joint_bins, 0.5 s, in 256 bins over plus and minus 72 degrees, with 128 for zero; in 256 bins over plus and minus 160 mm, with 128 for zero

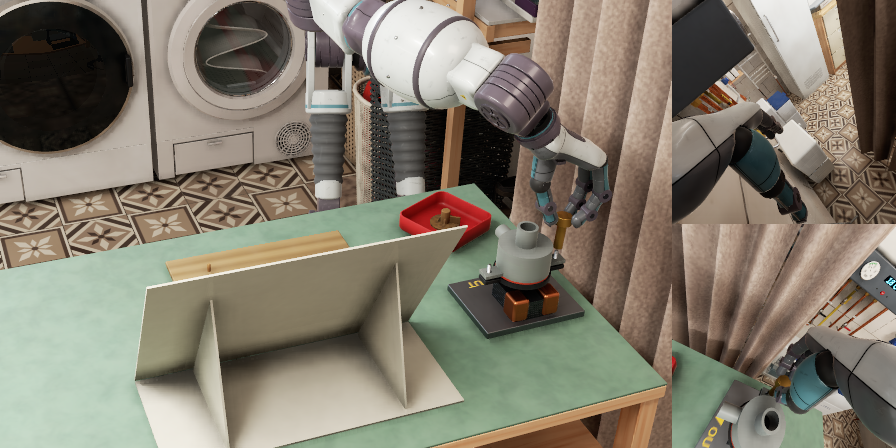R joints 98 0 -77 37 108 -75 -71, 855 155 161, 0 0 -100, -19 98 0, 16, tips 22 42 152, 33 79 154, 8 78 154. L joints 34 46 37 87 49 -95 -27, 573 775 199, 0 0 -100, -100 0 0, 119, tips 21 13 152, 30 -130 154, 6 -130 154. Torso joints 515. Camera 2231 -367 1035, -84 11 -53, 11 99 2

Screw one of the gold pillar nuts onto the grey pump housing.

128 128 128 128 128 128 128 3 128 128 128 128 128 128 128 128 128 128 128 128 128 128 128 128 255 128 128 128 128 128 128 128 128 128 128
